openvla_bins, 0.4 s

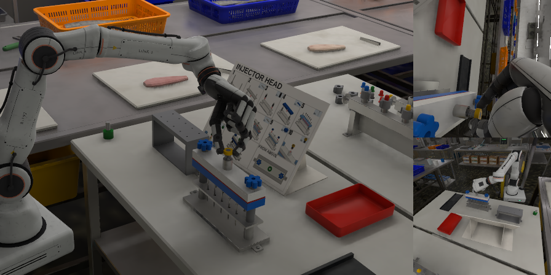R 59 28 1552, -17 92 -35, 98 11 -18, 8, tips 22 45 176, 22 85 178, 9 64 89, -15 61 80, -31 59 72. Base. Camera 1811, 4 -89 -46

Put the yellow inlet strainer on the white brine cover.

128 132 130 128 128 128 0 128 128 128 128 128 128 128 128 128 128 128 128 128 128 128 128 128 128
